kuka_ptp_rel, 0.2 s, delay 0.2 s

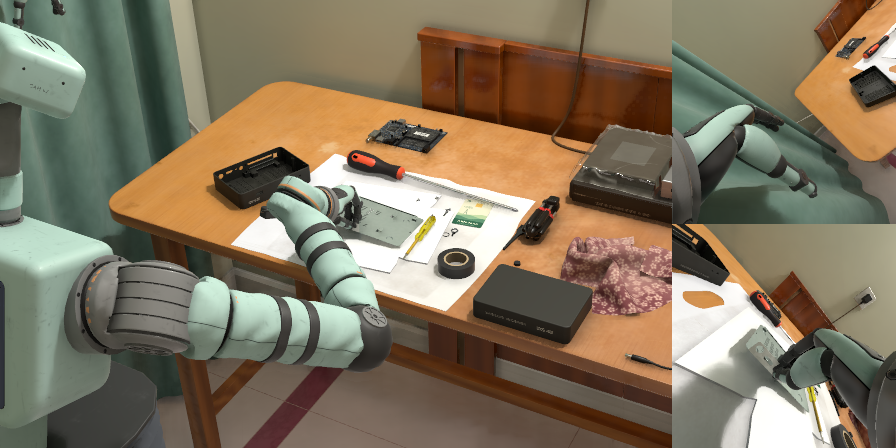R joints 60 45 -38 104 37 -86 85, 673 -171 33, 36 -3 -93, 93 -4 36, 0, tips 12 37 103, 17 44 105, 4 44 105. L joints 126 94 -70 93 129 -107 64, 557 357 373, 0 0 -100, -100 0 0, 81, tips 13 10 103, 18 -89 104, 3 -89 105. Torso joints 111. Camera -574 -987 1017, 69 47 -55, 52 -85 -7

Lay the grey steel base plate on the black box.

R: PTP_REL {A1 -1.46, A2 5.28, A3 3.93, A4 4.34, A5 4.16, A6 -1.15, A7 -1.41}
R: SET_thumb({thumb_x 0.7, thumb_y 3.0, thumb_z -2.0})
R: SET_index({index_x -0.4, index_y -2.0, index_z -1.9})
R: SET_middle({middle_x 0.0, middle_y -1.2, middle_z -0.9})
